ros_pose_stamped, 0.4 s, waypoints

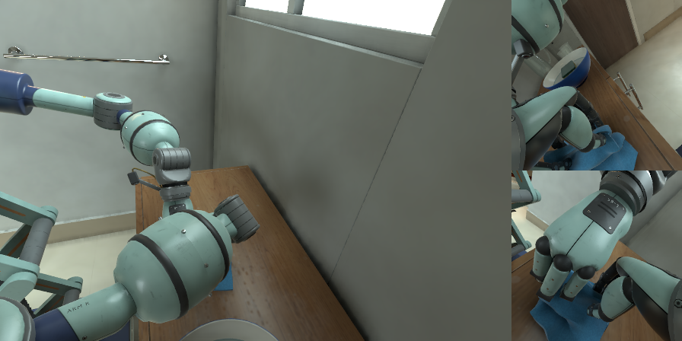R 583 -220 47, 1 0 -100, 0 100 0, 10, tips 15 33 125, 22 58 126, 3 57 126, -13 50 121. L 501 -222 52, 0 1 -100, 0 100 1, 10, tips 14 -33 125, 21 -58 126, 4 -58 125, -13 -53 122. Camera 473 -627 548, 37 76 -53, 92 -37 11
right_pose: {position: {x: 0.5835, y: -0.2199, z: 0.0473}, orientation: {x: 0.002, y: 1.000, z: 0.000, w: 0.003}}
right_gripper: {position: 0.0096}
right_thumb: {thumb_x: 0.0153, thumb_y: 0.0329, thumb_z: 0.1252}
right_index: {index_x: 0.0215, index_y: 0.0580, index_z: 0.1258}
right_middle: {middle_x: 0.0035, middle_y: 0.0570, middle_z: 0.1258}
right_ring: {ring_x: -0.0129, ring_y: 0.0498, ring_z: 0.1212}
left_pose: {position: {x: 0.5006, y: -0.2221, z: 0.0520}, orientation: {x: 0.002, y: 1.000, z: 0.006, w: 0.001}}
left_gripper: {position: 0.0100}
left_thumb: {thumb_x: 0.0144, thumb_y: -0.0331, thumb_z: 0.1247}
left_index: {index_x: 0.0208, index_y: -0.0584, index_z: 0.1258}
left_middle: {middle_x: 0.0042, middle_y: -0.0579, middle_z: 0.1248}
left_ring: {ring_x: -0.0127, ring_y: -0.0528, ring_z: 0.1221}

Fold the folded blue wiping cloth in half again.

right_pose: {position: {x: 0.5836, y: -0.2199, z: 0.0472}, orientation: {x: 0.002, y: 1.000, z: 0.000, w: 0.002}}
right_gripper: {position: 0.0000}
right_thumb: {thumb_x: 0.0147, thumb_y: 0.0371, thumb_z: 0.1243}
right_index: {index_x: 0.0212, index_y: 0.0548, index_z: 0.1248}
right_middle: {middle_x: 0.0037, middle_y: 0.0557, middle_z: 0.1255}
left_pose: {position: {x: 0.5007, y: -0.2216, z: 0.0519}, orientation: {x: 0.001, y: 1.000, z: 0.006, w: 0.001}}
left_gripper: {position: 0.0072}
left_thumb: {thumb_x: 0.0149, thumb_y: -0.0353, thumb_z: 0.1238}
left_index: {index_x: 0.0208, index_y: -0.0574, index_z: 0.1256}
left_middle: {middle_x: 0.0043, middle_y: -0.0583, middle_z: 0.1251}
left_ring: {ring_x: -0.0127, ring_y: -0.0526, ring_z: 0.1220}
